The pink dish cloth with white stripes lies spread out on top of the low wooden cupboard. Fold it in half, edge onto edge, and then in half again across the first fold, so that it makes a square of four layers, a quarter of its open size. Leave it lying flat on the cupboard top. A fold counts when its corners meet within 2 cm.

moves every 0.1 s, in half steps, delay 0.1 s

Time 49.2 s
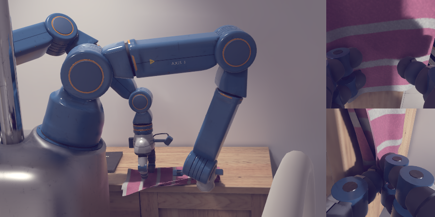C511 R527616578517542589508409541000t500496616i516508620m484508620e538519520 L480614594500600500490500400035t500529615i515472617m485472617e423508589

R498500498484498503500 L500514498
R500504498470498505500
R500504498465498507500
R498502498463496507500
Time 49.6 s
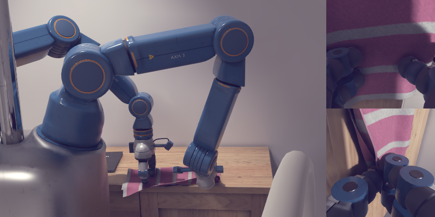C511 R527616578515552584509415551000t500496616i516508620m484508620e537513523 L480617593501600502491502400037t500530616i515471618m485471618e424509588

R500500500465496507500
R500500502464496505500 Lt500501501
R501502504466496504500
R501500508472498505500 Lt500502501
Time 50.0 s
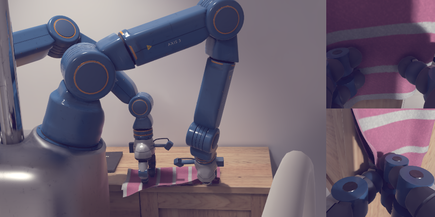C511 R527616578509576565511435575000t500496616i516508620m484508620e533501531 L480617593501600502491502400037t500530616i515471618m485471618e424509588

R502498512480498504500
R502498512488498500500 Lt500502500
R503500514492500499500
R503502514494500501500
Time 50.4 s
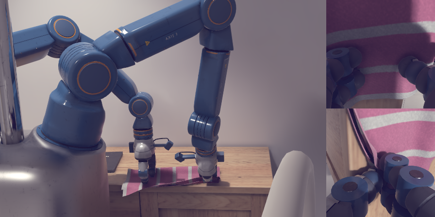C511 R527616580507583555511445583000t500496616i517508620m484508620e529495537 L480617593501600502491502400037t500531616i515471618m485471618e424509589

R501504508
R501504504
R500504502
R500504500
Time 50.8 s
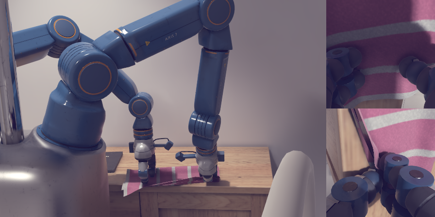C511 R528617582507585552511447584000t500496616i517508620m483508620e528495539 L480617593501600502491502400038t500531616i515471618m485471618e424509589

hold
hold
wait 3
L500504500
R500502500502500500500 L500506500
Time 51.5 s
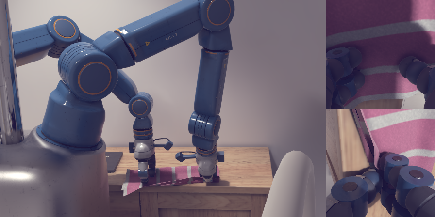C511 R528617582507585553511447584000t500496616i517508620m483508620e528495539 L480617593501600502491502400038t500531616i515471618m485471618e424509589

R500500500508496499500 Lt500500501
R500496500514492497500
R500496502512490498500
R501498508506492501500
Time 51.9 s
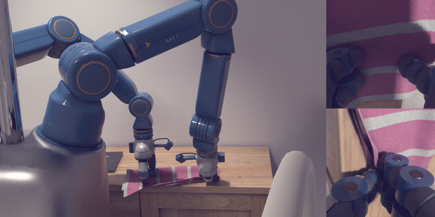C511 R528617582506581558507441581000t500496616i517508620m483508620e530497537 L480617593501600501490501400038t500531616i515471618m485471618e424510589

R500500512502492502500
R500500512502492500500
R500500512 Lt500501500
R500502512500498500500
